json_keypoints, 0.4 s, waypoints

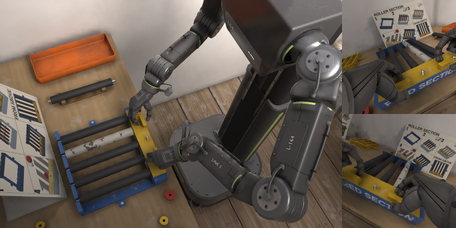R 411 -39 878, 1 40 -92, 100 -1 0, 24, tips 13 21 104, 20 57 105, 5 58 105, -8 34 56, -18 33 50. L 412 98 878, 0 -41 -91, -100 0 0, 33, tips 13 -16 105, 20 -61 105, 6 -62 105, -8 -34 56, -18 -33 50. Base. Camera 601 460 1905, -25 -41 -88, -91 41 7
{"right": {"points": [410.2, -87.4, 987.5, 388.9, -38.9, 877.6, 433.4, -39.3, 877.8], "thumb": [13.1, 20.6, 104.4], "index": [19.8, 57.5, 105.2], "middle": [5.2, 57.9, 104.9], "ring": [-8.1, 33.7, 55.7], "little": [-17.7, 33.0, 50.3]}, "left": {"points": [412.1, 147.3, 987.1, 385.4, 98.3, 877.7, 438.2, 98.3, 877.5], "thumb": [13.0, -16.0, 104.5], "index": [19.8, -60.8, 105.5], "middle": [5.6, -62.1, 104.8], "ring": [-8.2, -33.6, 55.6], "little": [-17.7, -33.3, 50.1]}, "base": [0.0, 0.0, 0.000]}

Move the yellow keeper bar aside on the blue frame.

{"right": {"points": [410.3, -87.5, 987.5, 395.1, -38.9, 877.6, 427.3, -39.2, 877.8], "thumb": [12.5, 26.6, 104.5], "index": [19.8, 49.3, 105.3], "middle": [5.2, 51.6, 105.0], "ring": [-8.2, 34.0, 55.8], "little": [-17.2, 32.5, 50.4]}, "left": {"points": [412.1, 147.4, 987.1, 391.9, 98.3, 877.7, 431.6, 98.4, 877.5], "thumb": [12.6, -22.3, 104.5], "index": [19.8, -51.6, 105.5], "middle": [5.5, -55.8, 104.8], "ring": [-8.2, -33.6, 55.5], "little": [-17.5, -33.3, 49.6]}, "base": [-0.1, 0.0, 0.000]}
